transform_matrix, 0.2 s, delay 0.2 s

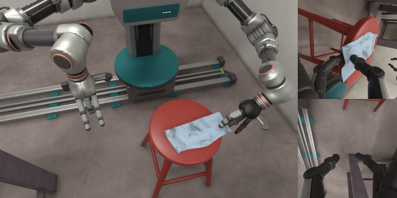R 510 -313 573, 0 -1 -100, 99 13 0, 35, tips 0 -27 145, 23 103 129, 0 25 147, -23 103 129. L 647 181 458, 10 -76 -64, 8 -64 76, 10, tips 0 15 145, 23 -103 129, 0 -13 147, -23 -103 129. Base. Camera 936 -194 1135, -58 13 -81, 22 98 0
right matrix: -0.132 0.991 -0.002 0.510 0.991 0.132 -0.007 -0.313 -0.007 -0.003 -1.000 0.573; gripper: 0.035; thumb: 0.000 -0.027 0.145; index: 0.023 0.103 0.129; middle: 0.000 0.025 0.147; ring: -0.023 0.103 0.129
left matrix: 0.992 0.084 0.098 0.647 0.129 -0.639 -0.758 0.181 -0.001 0.764 -0.645 0.458; gripper: 0.010; thumb: 0.000 0.015 0.145; index: 0.023 -0.103 0.129; middle: 0.000 -0.013 0.147; ring: -0.023 -0.103 0.129
base: 0.000 0.000 0.000

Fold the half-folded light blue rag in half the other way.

right index: 0.023 0.102 0.130; ring: -0.023 0.102 0.130
left matrix: 0.992 0.084 0.097 0.646 0.129 -0.639 -0.758 0.180 -0.002 0.764 -0.645 0.459; gripper: 0.000; thumb: 0.000 0.005 0.145; middle: 0.000 -0.002 0.147
